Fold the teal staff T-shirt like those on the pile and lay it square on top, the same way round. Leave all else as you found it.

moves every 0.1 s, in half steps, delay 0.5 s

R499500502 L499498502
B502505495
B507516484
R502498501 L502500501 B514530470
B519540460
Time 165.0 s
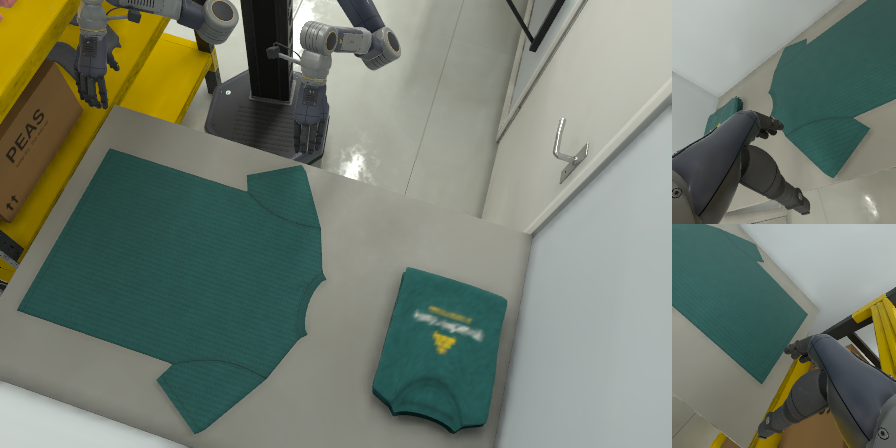C566 R377799470500600500487500401096t515488623i521606624m504606625r487607622l472604602e443781511 L500801444500600500513500599096t515512623i521394624m504394625r487393622l472396602e550798510

B521544458
B518539462
B513528471
B506513486
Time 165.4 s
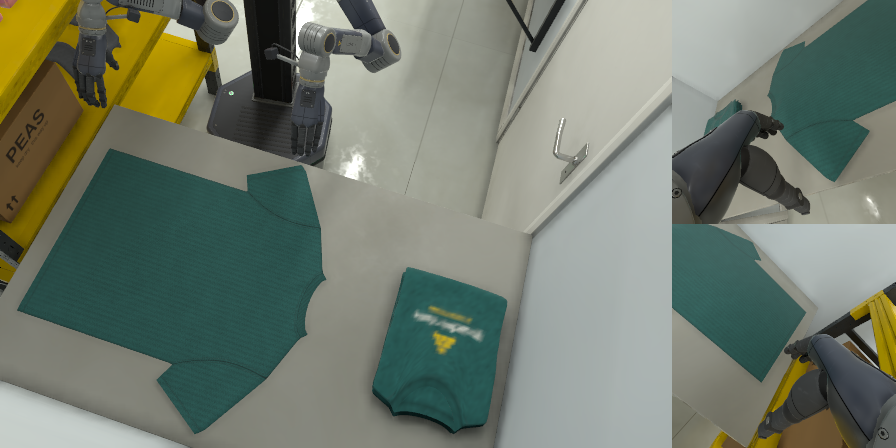C566 R376799471500600500480500402096t515488623i521606624m504606625r487607622l472604602e445781508 L498800437500600500520500598096t515512623i521394624m504394625r487393622l472396602e552798502

hold
hold
hold
hold
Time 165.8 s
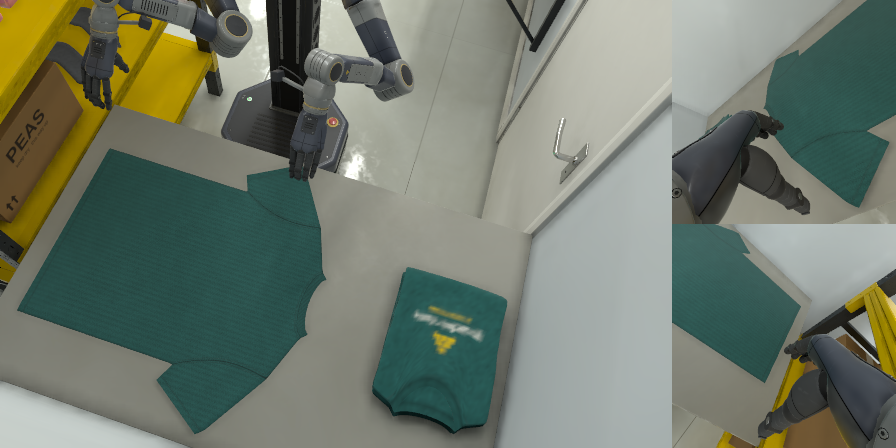C566 R381799469499600501471501404096t515488623i521606624m504606625r487607622l472604602e452781500 L499802424499600501529499596096t515512623i521394624m504394625r487393622l472396602e558798482

hold
hold
hold
hold
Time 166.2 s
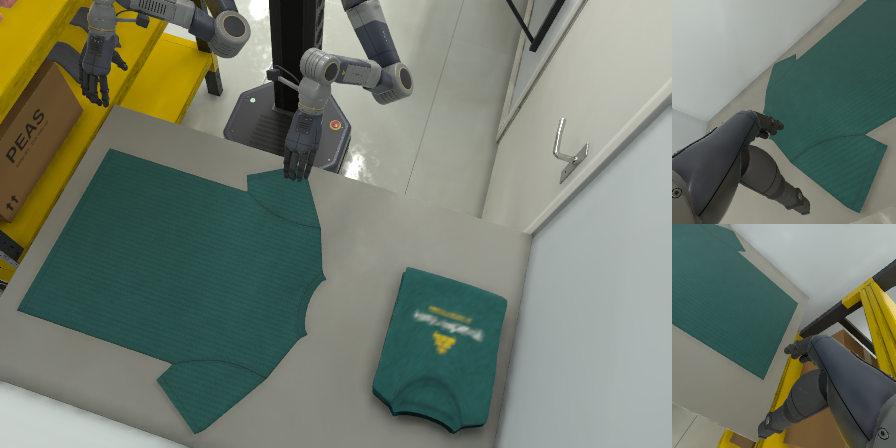C566 R379799471500600500470500405096t515488623i521606624m504606625r487607622l472604602e452781500 L497800425500600500530500596096t515512623i521394624m504394625r487393622l472396602e557798481

R496508498t500506501i500494501m500493500r500493500l500495503 L498508505t500494501i500506501m500507500r500507500l500505503
R493520490t500512501i500488501m500488500r500488500l500491505 L499518508t500489501i500512501m500512500r500512500l500509505
R493526486t500512501i500486501m500488500r500488500l501491504 L498524510t500488501i500514501m500512500r500512500l500509504
R490528487t500512500i500489500m500488500r500488500l501490504 L497526512t500488500i500511500m500512500r500512500l501510504
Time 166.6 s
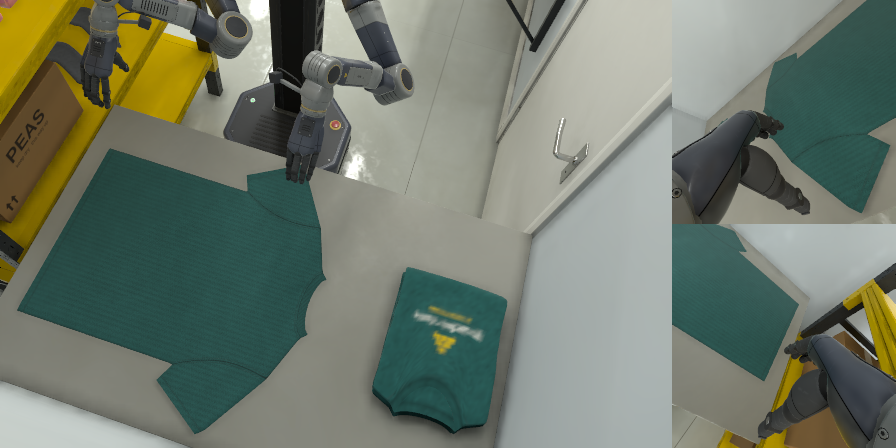C566 R380799470500600500471500404096t515488623i521606624m504606625r487607622l472604602e452781500 L498801424500600500529500596096t515512623i521394624m504394625r487393622l472396602e558798481

R489532484t500512500i500489500m500488500r500488500l500492503 L498530514t500488500i500511500m500512500r500512500l501508503
R488536484t500512500i500489500m500488500r500488500l500487502 L497532516t500488500i500511500m500512500r500512500l500510502
R487538481t500512500i500489500m500488500r500488500l500486501 L497536516t500488500i500511500m500511500r500511500l500509501
R487540479t500502500i500499500m500499500r500495500l500494499e496512505 L497538516t500491500i500503500m500502500r500505500l500506500
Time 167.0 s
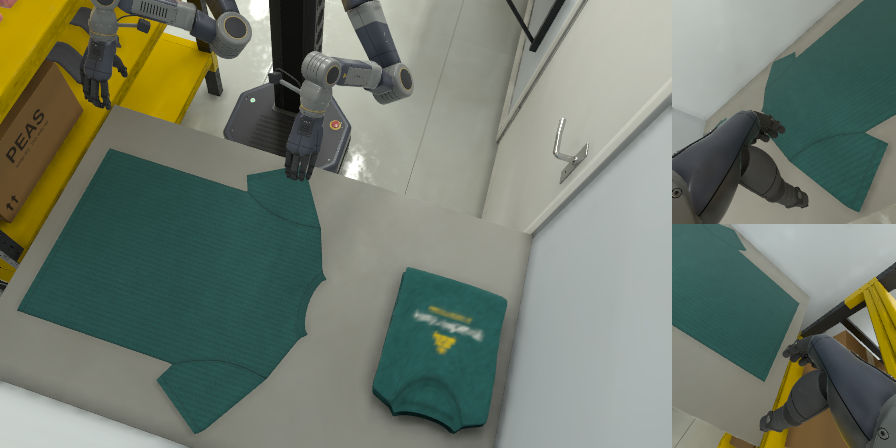C566 R379803468500600500471500404081t515499624i521594626m504595625r488595622l472596607e452783501 L497805425500600500529500596081t515502624i521406626m504405625r488404622l472404607e558801483

R487542479t501514498i500494499m500497499r500495500l500497499e496512505 L495540515t499500500i500502500m500502500r500502500l500500499
R486544478t500503500i500496500m500496500e492514503 L497540516t500498500i500504500m500502500r500502500l500503500
R486546478t500503500m500495500 L496542518t501485498i500511499m500507499l500503500
R486544476t500502500i500498500m500499500 L496542518t500496500i500503500m500501500
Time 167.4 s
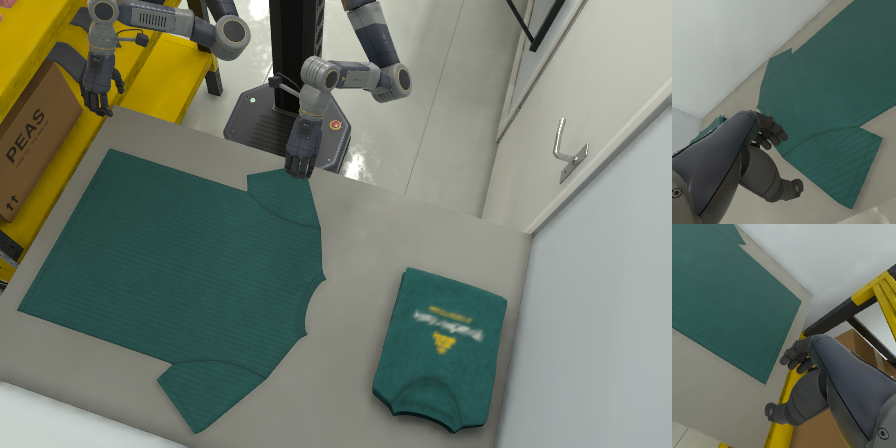C566 R376812463500600500471500404049t515515624i521578626m504579625r488579622l473578610e451786502 L497813429500600500529500596049t515485624i521422626m504421625r488421622l473418610e558807488

R486544476t501516497i500492498m500497499 L496542518t500503500i500497500m500501500e501522533
R486544476t500499500i500500499m500499500 L496542518m500499500
R487542479i500502501 L497540516t500504500
R487542479i500504501 L497540516
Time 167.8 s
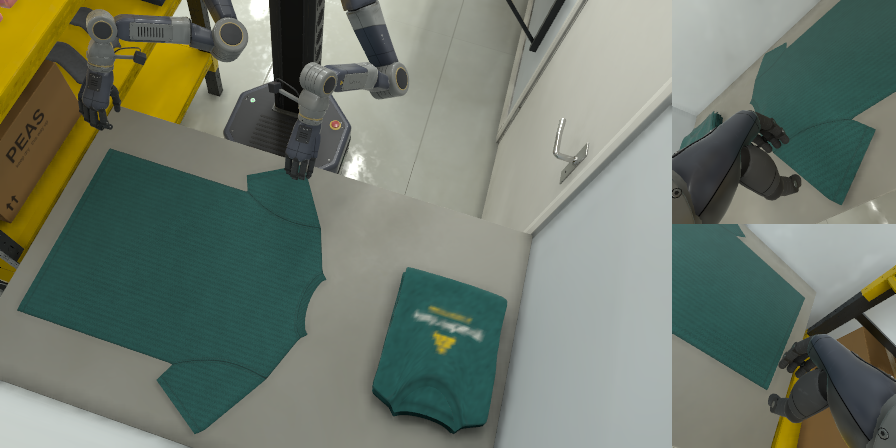C566 R374821459500600501471501404040t515520624i521575626m504576625r488576622l473577609e449789502 L496821431500600500529500596040t515480624i521427625m504423625r488423622l472420609e557813495

R487538479 L497538516
R488536482 L498534514
R491532485e489504500 L496530514
R491528485e490502498 L499528513
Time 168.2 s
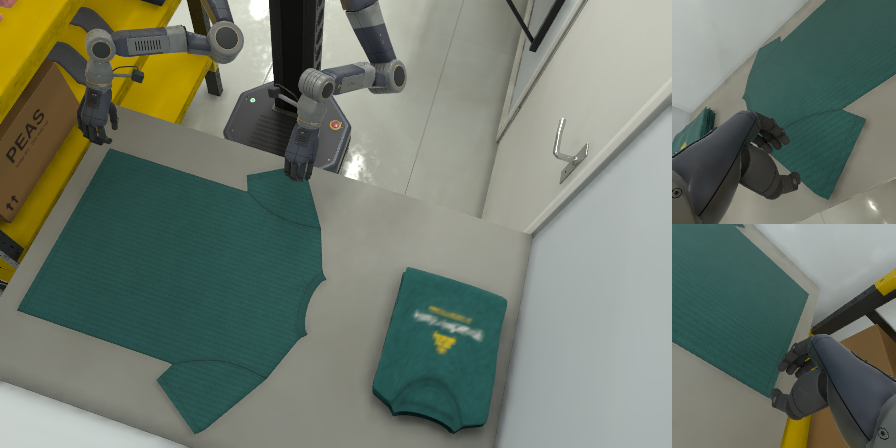C566 R370832452500600501471501404038t515521624i521574625m504575625r488575622l473577609e446793503 L495832435500600500529500596044t515483624i521424626m504424625r488423622l472421609e556818503

R493524486e489502500 L500524511
R493522490 L498520510
R495512496 L499512508
hold
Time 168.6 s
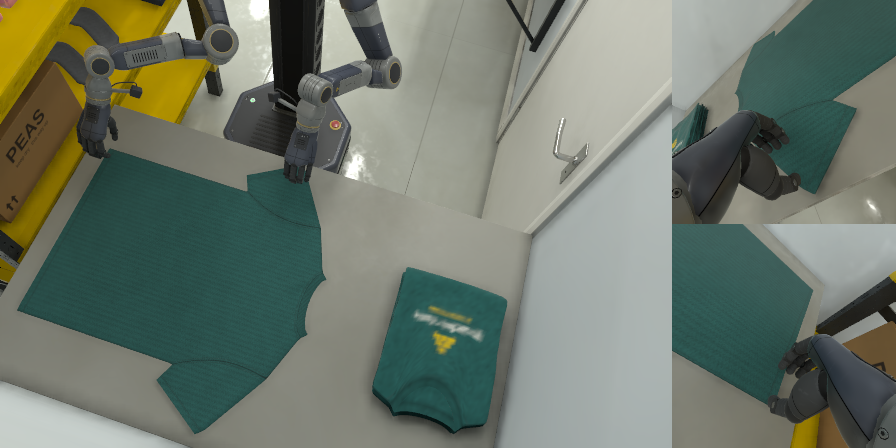C566 R368840448500600501471501404040t515520624i521574625m504575625r488575622l473577609e443795504 L495840438500600500529500596044t515483624i521424626m504424625r488423622l472421609e554822510

hold
hold
hold
hold
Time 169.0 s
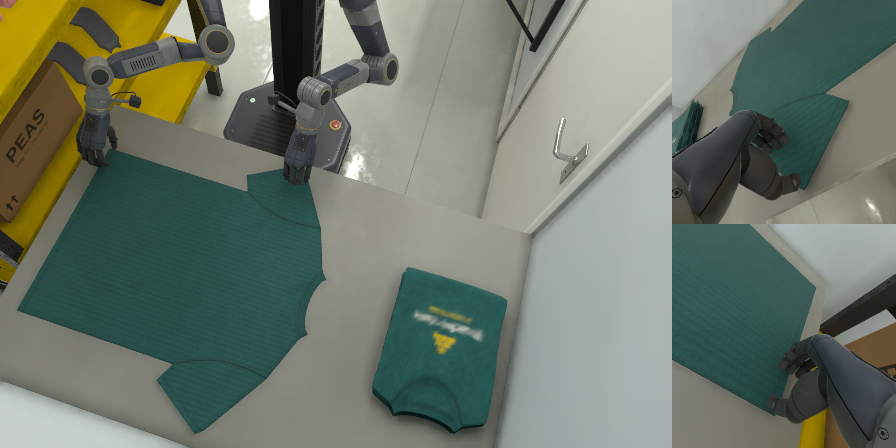C566 R367844446500600500471500404040t515520624i521574625m504575625r488575622l473577609e441795504 L494843439500600500529500596044t515483624i521424626m504424625r488423622l472421609e553824515

R501498503
L501498503
hold
R498498504
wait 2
R502502501 L499502502
R502506501 L499506502
R501510503 L502510501
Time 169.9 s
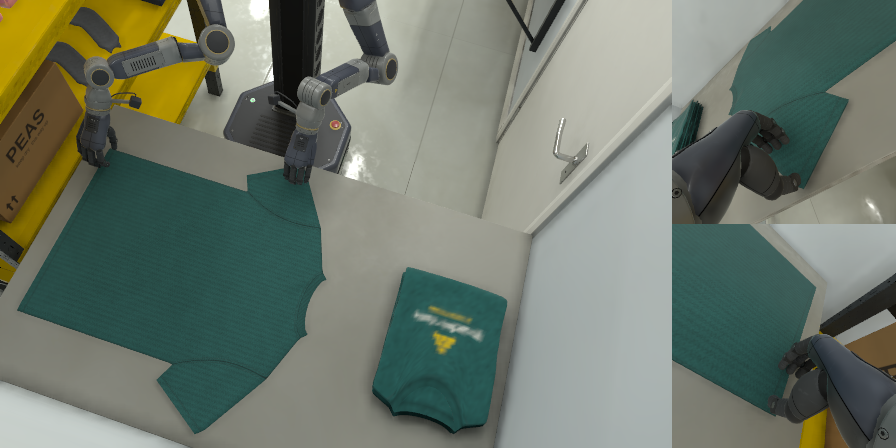C566 R367844446500600500471500404040t515520624i521574625m504575625r488575622l473577609e441795504 L495843439500600500529500596044t515483624i521424626m504424625r488423622l472421609e553824515

R499512502 L502512501e503500503
R500514500 L500512500e503502503
R502514501 L500514500e500502504
R502512501 L499514502
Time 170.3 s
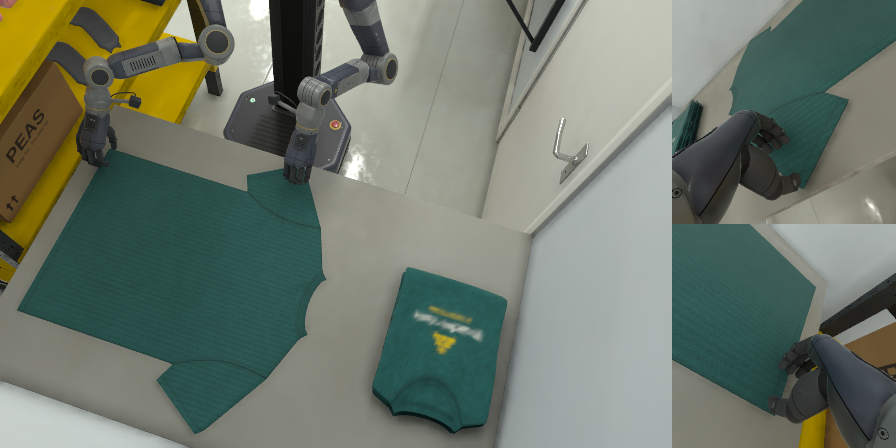C566 R367844446500600500471500404040t515520624i521574625m504575625r488575622l473577609e441796504 L494844439500600500529500596044t515483624i521424626m504424625r488423622l472421609e553825515

R502512501 L502512501
R501512503 L502510501
R499508502 L501508503
R499504502 L499504502
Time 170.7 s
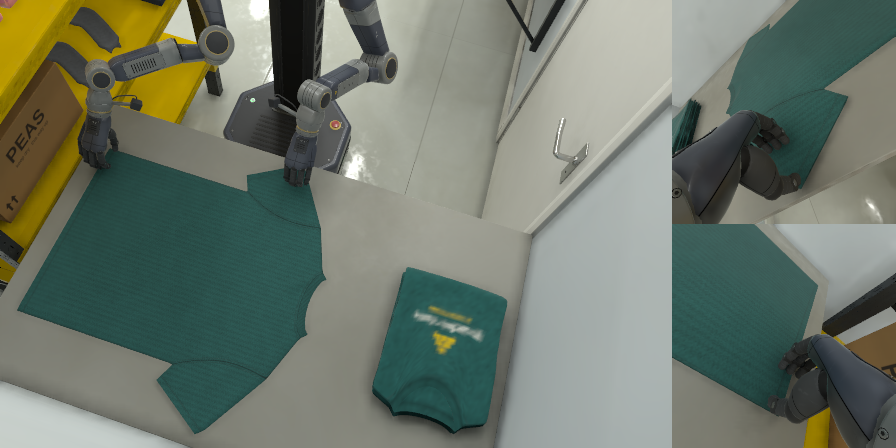C566 R367847446500600500471500404040t515520624i521574625m504575625r488575622l473577609e441797505 L495847439500600500529500596044t515483624i521424626m504424625r488423622l472421609e553825517

hold
Ri500501500
hold
Rr500497500l500497500 Lr500503500l500503500
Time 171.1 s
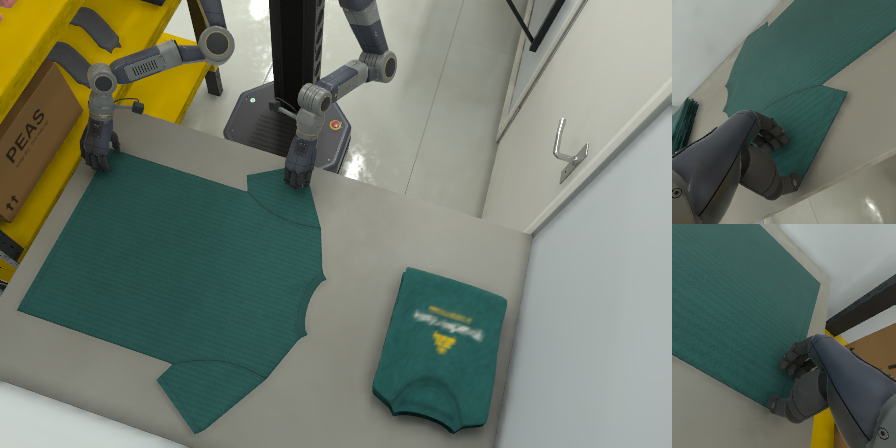C566 R367850445500600500471500404040t515520624i521574625m504574625r488575622l473577609e441798505 L495850439500600500529500596044t515483624i521424625m504424625r488423622l472421609e552826519

Rt500508499i500497500m500499500r500494500l500494500 Lt500493499i500504499m500501500r500506500l500506500
R501504503t501516497i500493499m500496499 L499502502t501486498i500507499m500503500
Rt501522495i500489498m500495499 Lt501481496i500510498m500505499
Rt501514496m500495499r500497500l500497500 Lt501487497r500502500l500502500
Rt500505499m500496500r500496500l500496500 Lt500495500i500505500m500504500r500504500l500504500
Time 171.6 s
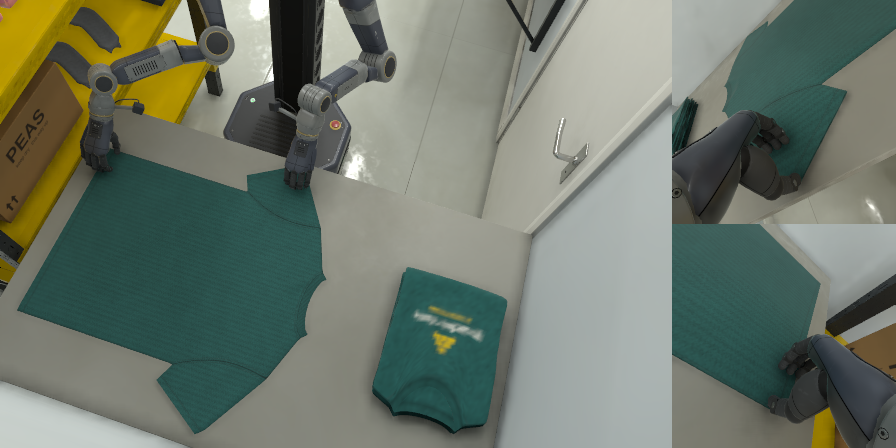C566 R367850445500600500471500404039t515520624i521574625m504574625r488574622l472576609e441798505 L495850439500600500529500596044t515483624i521424625m504424625r488425622l472423609e552826518

Rt500497502i500499501r500496500l500496500 L501500503t500503502i500501501r500504500l500504500
Rt499496502r500497500l500497500 Lr500504500l500504500
R499502502i500499501m500499501r500497500l500497500 L501502503i500501500m500502500r500504500l500504500
R499504502i500498500m500498501r500497500l500497500 Li500501500
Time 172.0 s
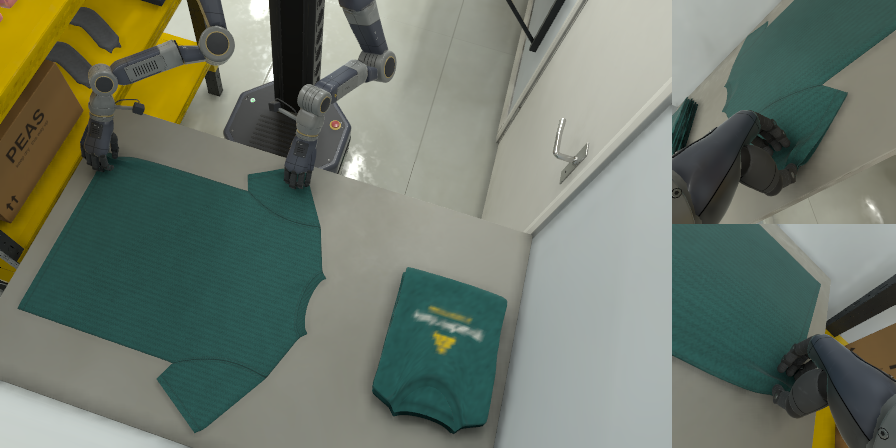C566 R367850445500600500471500404013t516539620i521565624m504569624r488569622l472571609e441798505 L495850439500600500529500596020t516465621i521433624m504428624r488429622l472427609e552826519

Rt500500501l500497500 Lt500502500r500502500
Rt500503500i500498500m500498500r500498500 Lt499500500i500501500m500502500l500501500
R500504504t501509497i500494498m500496499r500498500l500498500 Lt500494499i500504500m500503500r500501500
Rt501508498i500495499r500498500 Lt501488496i500507498m500505499
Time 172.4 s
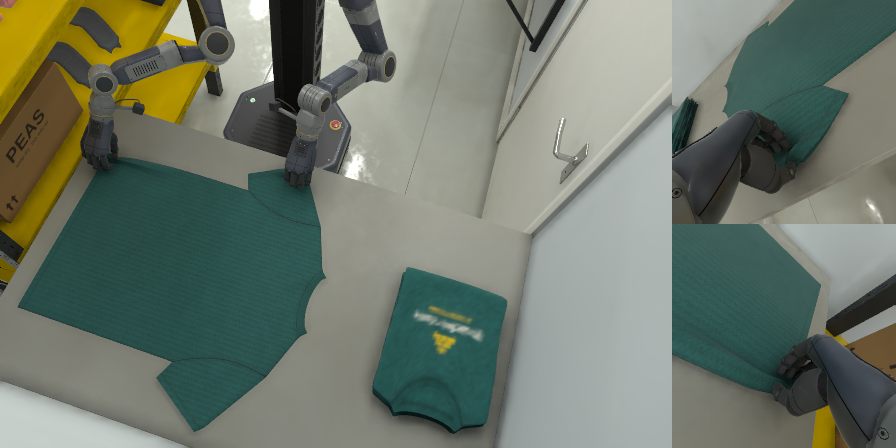C566 R367850445500600500471500404014t516536622i521564624m504567624r488564622l472567609e441798505 L495850439500600500529500596020t516467623i521434624m504430624r488434622l472432609e552826519

Rt500503500i500497500m500498500r500498500l500498500 Li500507498m500505499r500501500l500501500
Rt500501500i500498500m500498500 Lt501492498i500505499m500504500r500502500l500502500
Rt500505499i500496499m500497500r500498500l500498500 L499500502
Rt500507497i500495498m500496499r500498500l500498500 Lt500493498i500505499m500503500r500502500l500502500
Rt501510496i499493498m500496499r500498500 Lt501490496i499508498m500505499r500503500l500503500
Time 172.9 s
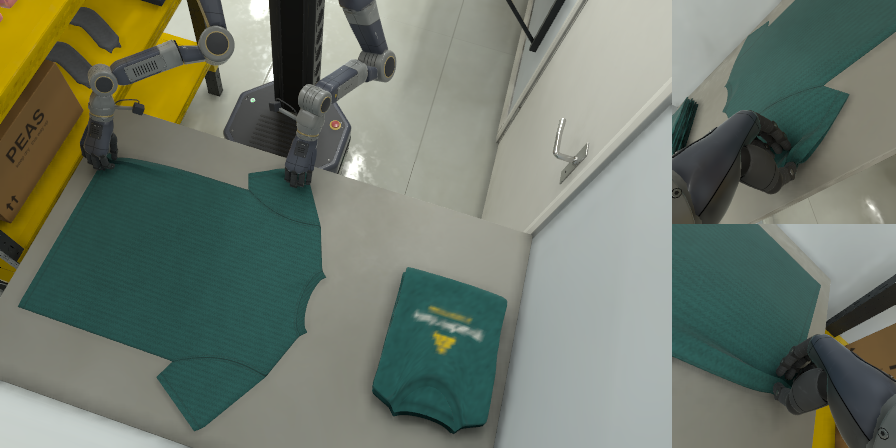C566 R367850445500600500471500404004t516542621i521559623m504563624r488561622l472563609e441798505 L495850439500600500529500596011t516462621i521438624m504434624r488437622l472434609e552826519

Rt501513494i499490497m500496499r500498500l500498500 Lt501488495i499509497m500506499
Rt502521489i499485495m500494498 Lt501487495i499510497r500502500l501503500
Rt503523488i499484494m500494498 Lt502483492i500513495m500505498r500502500
Rt503523488r500499500l501499500 Lt503479489i500516494m500506497r500502500l500502500
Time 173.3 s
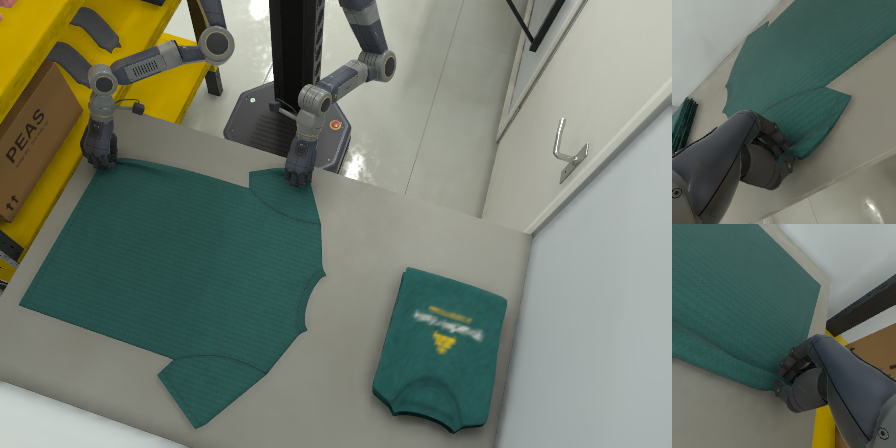C566 R367850445500600500471500404002t516542621i521559624m504561624r488559622l472561609e441798505 L495850439500600500529500596003t517457620i521441624m504437624r488439622l472436609e552826519

Rt503523488i499483493m501494498r500498500l501498500 Lt503478489i499517494m500507498r500502500l500502500
Rt504524488i500482493
Rm500493498r500498500 Lt503477488i499518493m501507498r500502500l500502500
Rt504524487i500481493l500499500 Lt503476487i500519493m501508497r500502500l500502500
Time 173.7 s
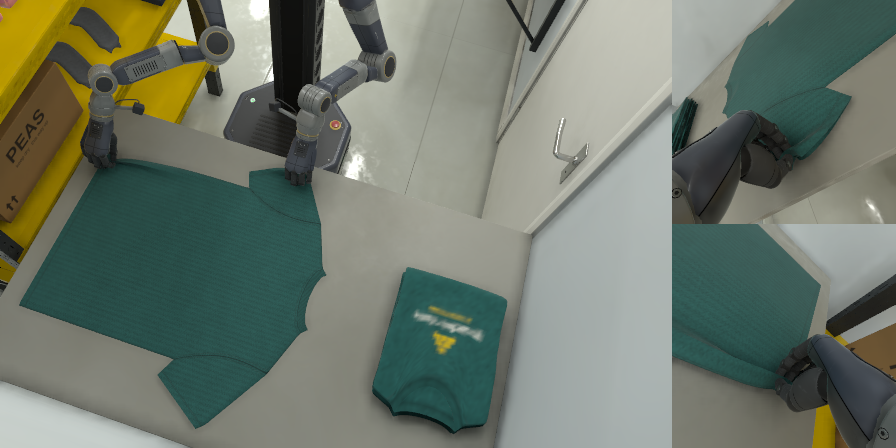C566 R367850445500600500471500404000t516544621i520559624m504557623r488557622l472559609e441798505 L495850439500600500529500596000t516456620i521441624m504441624r488442622l473440609e552826519

Rt503525486i499480492m500492497r500498500l500498500 Lr500502500
Lt502475487i498519492r500502500l500502500
Rr500498500 Li498520492m500508497
hold
Lt502475487r500502500l500501500
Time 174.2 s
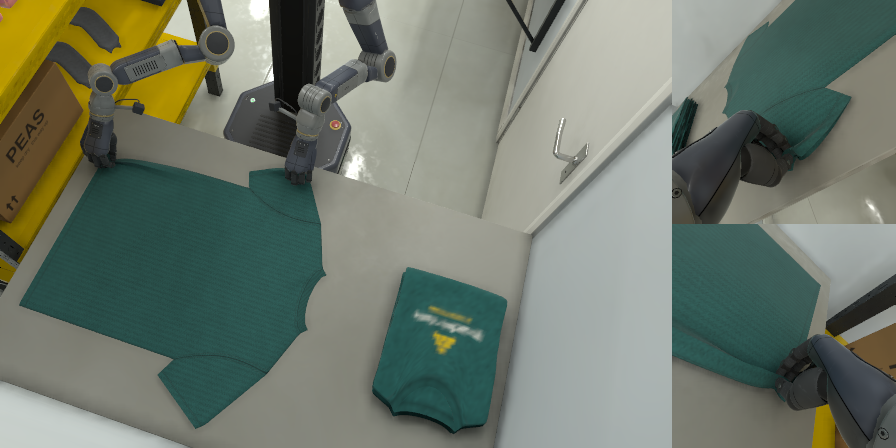C566 R367850445500600500470500404000t516545621i520559625m504556624r488554622l473557609e441798505 L495850439500600500529500596000t517455621i522441625m504443624r488445622l472443610e552826519

Lm501506497l500502500
Lm501507497
Li492519492r500501500
R498504504 L498502504t502477487
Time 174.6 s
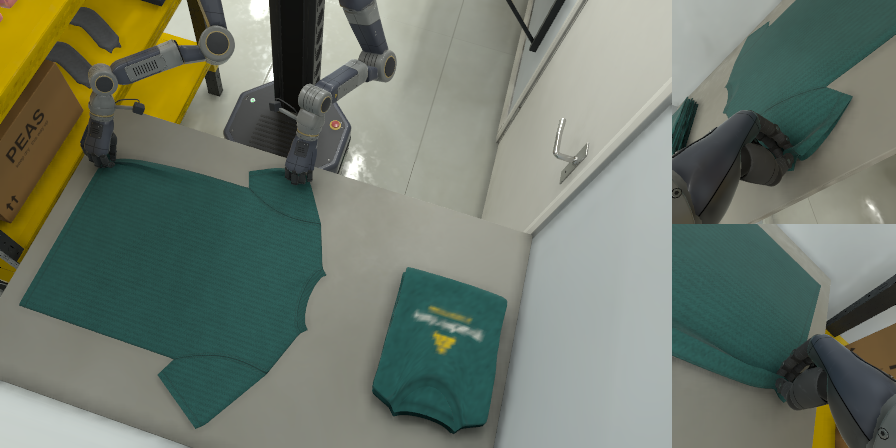C566 R367850445500600500471500404000t515545621i518559625m504556624r488553622l473555609e441798505 L495850439500600500529500596000t518453621i525442625m504446623r488447622l472445610e552826519

R501500512 L502496510i495521491r500501500
R503494519 L506490516501500498500i500523490m501509496
R507490523 L506484520l500501500
R508486526 L508480526503500499500i499524490
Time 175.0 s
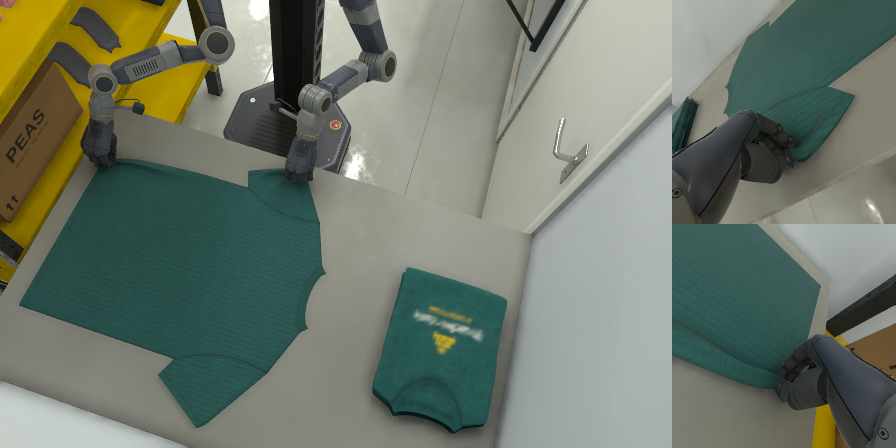C566 R367850445500600500471500404000t515545621i518559625m504556624r488552622l473555609e441798505 L495850439500600500529500596000t516451620i525442626m504445624r488448622l472447610e552826519

R509484528e514498502 L509480528
R509486530 L509482528503500499500
R509486530 L508482532t505477487r500501500
R509488535 L510482533503500499500
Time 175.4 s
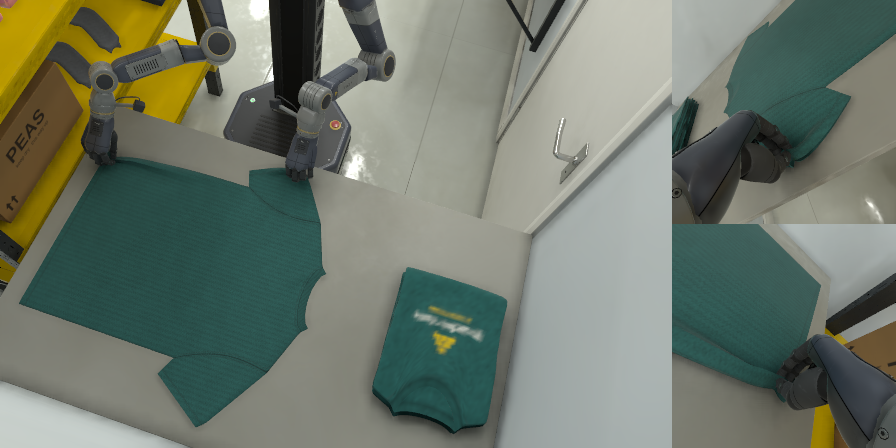C566 R368849448500600500471500404000t515545621i518559625m504556624r488552622l473555609e442799506 L496848441500600500529499596000t515451620i521440626m504444625r488449622l472447610e551827521

R510492537 L511490535503500497500e497502521
R510498537 L512498538505500498500e494504528
R512500538 L513500539e486508536
R512500538 L512500538503500499500e488506536
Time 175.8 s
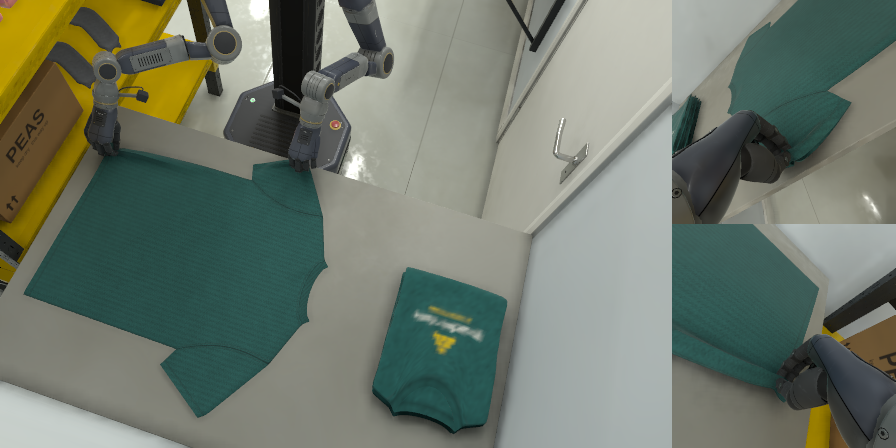C566 R370845455500600500470500404000t515545621i518559625m504556624r488552622l473555609e446800508 L498843448501600502529498596000t514451620i519440626m503445625r488450622l472448609e550828524

R513500539 L511498540503502499500
R513498541 L513498541505502498500e533488515
R513500541 L513500539505500498500e556480503
R512500538 L512502538e564474498
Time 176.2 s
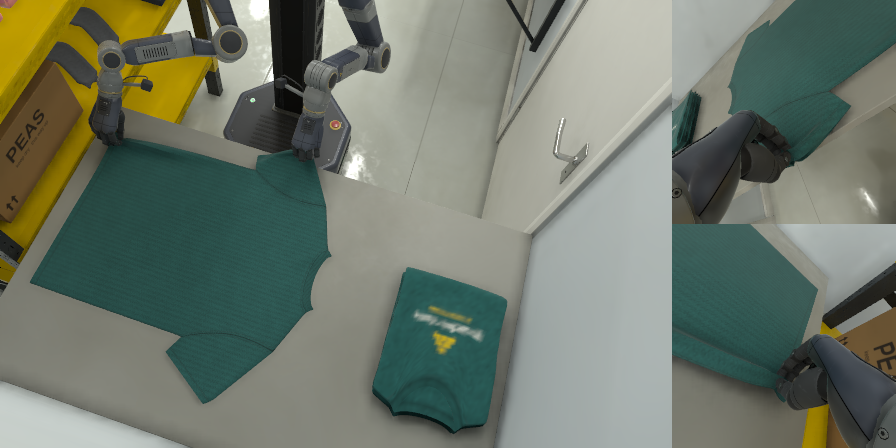C566 R372845462500600500470500404000t515545621i518559625m504556624r488552622l473555609e449802511 L500843455501600505529495595000t514451620i519440626m503445625r488450622l472448609e548829532

R512500538i502479492 L512500538504500500500e563472497
R512500538 L512500538e558470497
R511498535t504526486m501492496l500499500 L510500537503500499500e554466496
R509500535i492484493m501491496r500499500 L511500535503500497500e551466494
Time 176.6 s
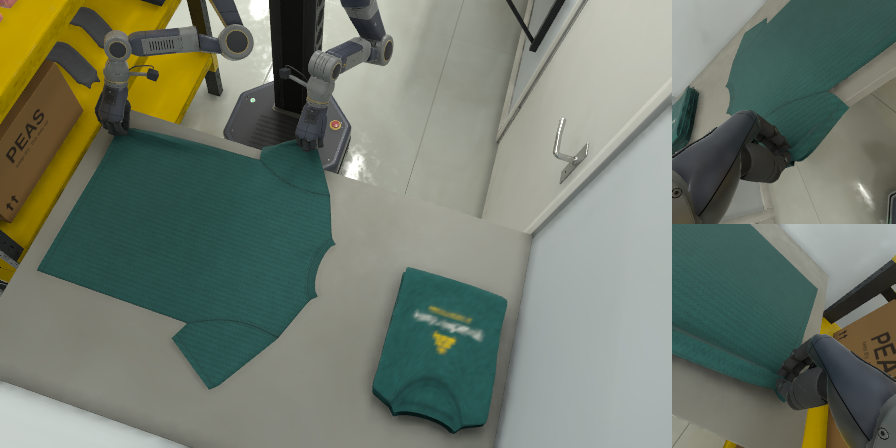C566 R375845471500600500471500404000t515545621i518559625m504556624r488552622l473555609e453804515 L503842464503600507530492595000t514451620i519440626m503445625r488450622l472448609e555827536

R508500532t504524487i491486494l500499500 L510498533505500498500e546466490
R509500530i494484493l500499500 L509500530e542466490
R508500527t507524487i498481492m501488495 L508500527503500499500e536470494
R506500525r500499500l500499500 L506498525503500499500e528476495
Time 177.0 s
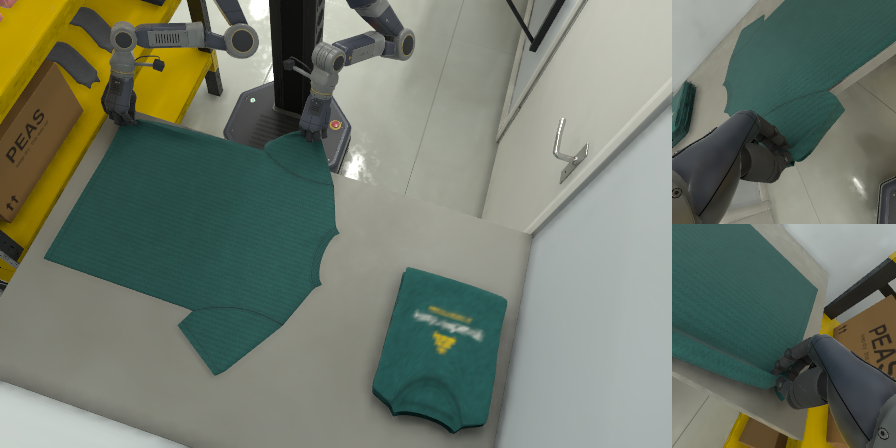C566 R378845479500600500470500404000t515547620i528553624m504557625r488552622l473554609e456807518 L505843473503599510530490595000t514451620i519440626m503445625r488450622l472448609e569820536

R505500524m500487494 L505498522e522478499
R504500519t506524486m500486494r500498500l500499500 L504500519e520480500
R503498512 L503500512502500501500e512488499
Rt506525486l500499500
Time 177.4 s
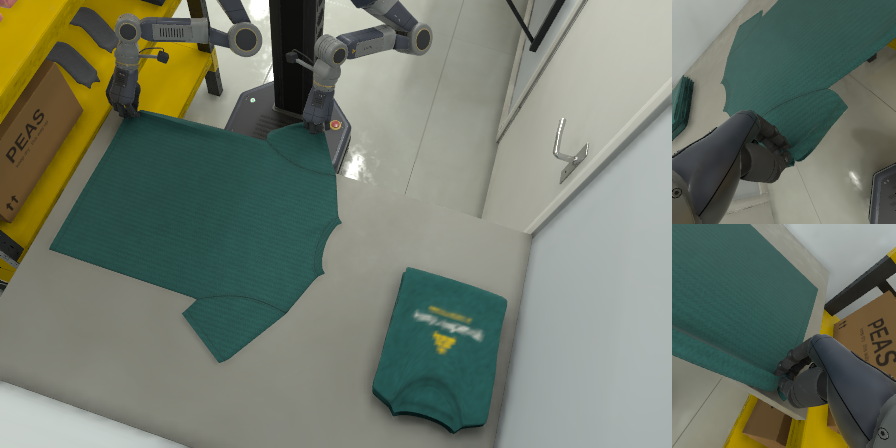C566 R380845485500600500471500404000t513548620i526554625m504559626r488551622l473553609e458808521 L507843478504599512529487595000t514451620i519440626m503445625r488450622l472448609e578812534

hold
hold
R499500502
hold
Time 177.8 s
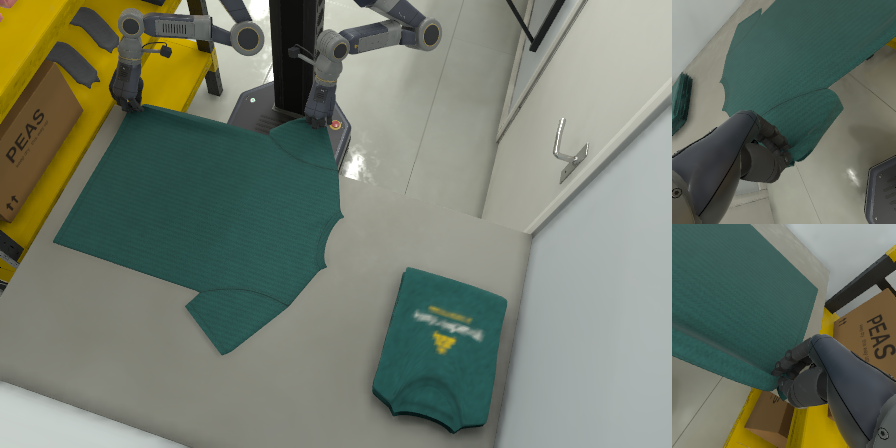C566 R381845489500600500471500404000t513549621i526554625m503558626r488550622l472552609e459809522 L508843482504599513529486595000t514451620i519440626m503445625r488450622l472448609e582808534

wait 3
L499496502
R499496502 L499484502e504492480
R499492502501500498500 L500472500e510482463
R498488499503500499500 L499464497e510480452
R498488499503500499500 L496460494e506484448
R499488497503500499500 L496456489e494494449
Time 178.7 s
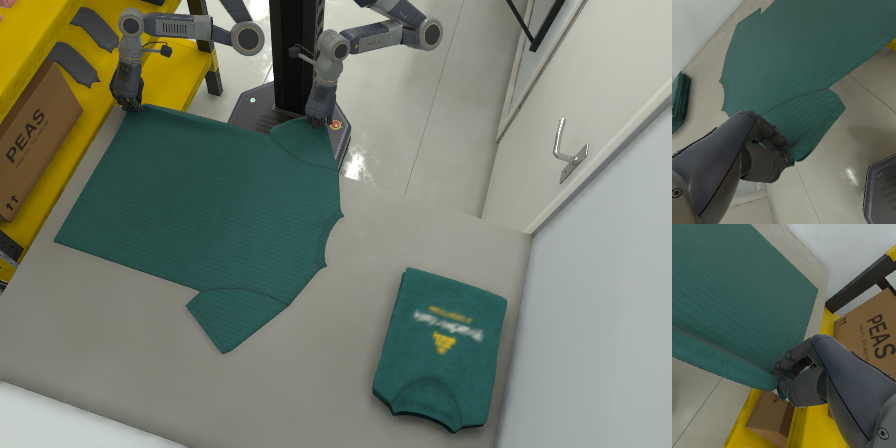C566 R381845488500600500471500404000t513549621i526554625m503558626r488550622l472552609e459809522 L508843482504599514529486595000t514451620i519440626m503445625r488450622l472448609e582808534

R497486497504502500500 L495452487
R496486494505500498500 L493450482
R497486492503500497500 L489450475
R496486489505500498500 L487452466499500497500
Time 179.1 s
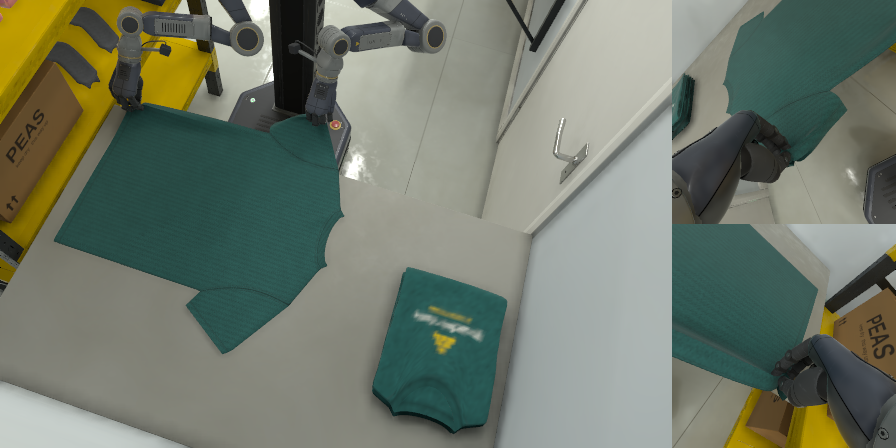C566 R381843488501600502471502404000t513549621i526554625m503558626r488550622l472552609e458808521 L508835480504599513530486595000t514451620i519440626m503445625r488450622l472448609e585804525

R494486489505500498500 L486452459
R493486486505500498500e489484480 L484452451500500500500e484462423
R492486483504500500500e490482478 L481452445e497438424
R493486482505500498500 L477456437e491440431
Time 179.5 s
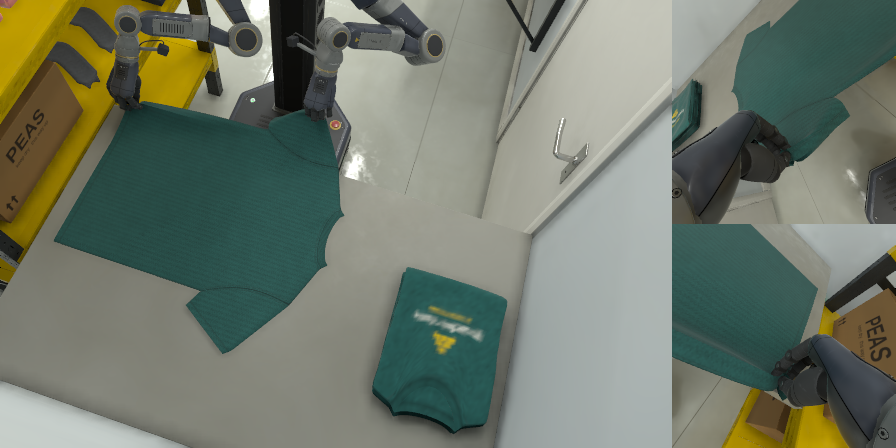C566 R380840486502600505470505405000t513549621i526554625m503558626r488550622l472552609e456807518 L506824476504599513530486595000t514451620i519440626m503445625r488450622l472448609e580805513

R492486479505500498500 L476462430e480454441
R491490476505500498500 L475468423
R489492475505500498500 L473474418
R490494474505500498500 L472482415
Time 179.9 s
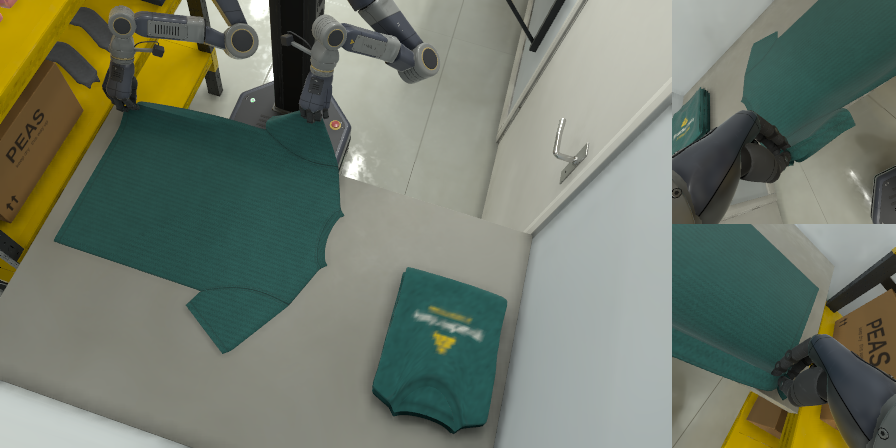C566 R379837483503600509470510405000t513549621i526554625m503558626r488550622l472552609e454804514 L503814465504599514529486594000t514451620i519440626m503445625r488450622l472448609e577796495

R491496472505500498500 L471490413e467474461
R490498474504500500500 L471498413e463478464
R490500474504500500500 L471506413e464482469
R490502474505500498500 L473516413e458494472
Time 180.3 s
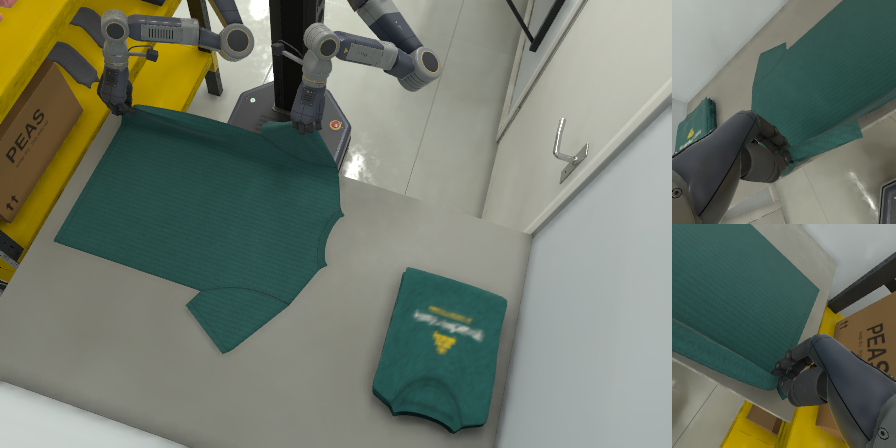C566 R377835478505599514470515406000t513549621i526554625m503558626r488550622l472552609e451800510 L497807447504599514530485594000t514451620i519440626m503445625r488450622l472448609e571788483

R492504474505500498500 L474524416e453502477
R491506476505500498500 L475532423e456502480
R492508479505500498500 L478536427
R493512482505500498500 L481542435
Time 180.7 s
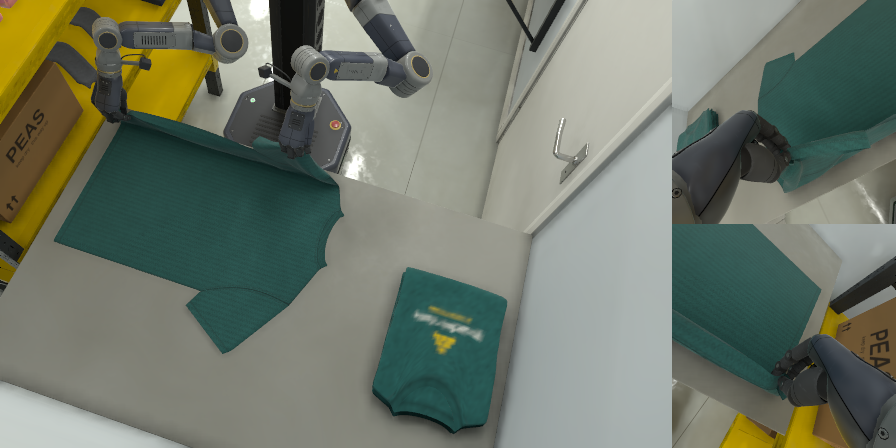C566 R375834472506598518471519406000t513549621i526554625m503558626r488550622l472552609e447798507 L492806430504599514530485594000t514451620i519440626m503445625r488450622l472448609e563783475

R493512482504500500500 L482546442
R494512484504500500500 L485550450
R495512487505500498500 L486552457
R496512489 L489552465
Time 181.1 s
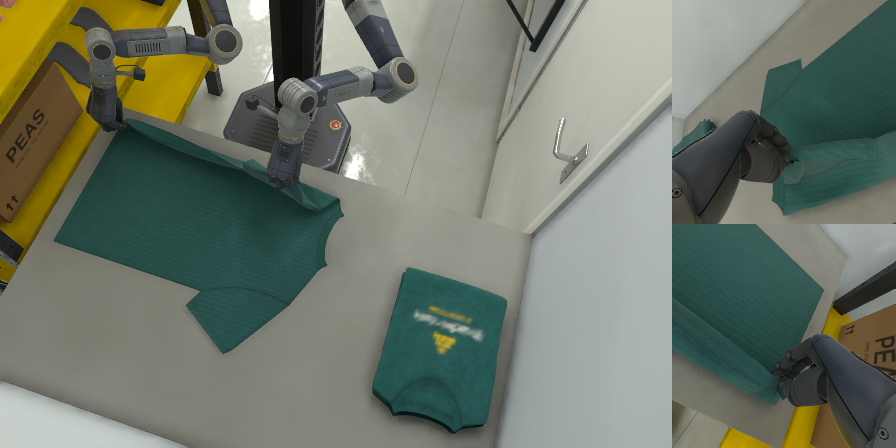C566 R373836466507597522471524407000t513549621i526554625m503558626r488550622l472552609e444796504 L486812412504599514530485594000t514451620i519440626m503445625r488450622l472448609e553782470

R497512492503500499500 L493552471
R498512495504500500500 L496550479
R497512497504500500500 L496548485e481506498
R499512497503500499500 L496544489
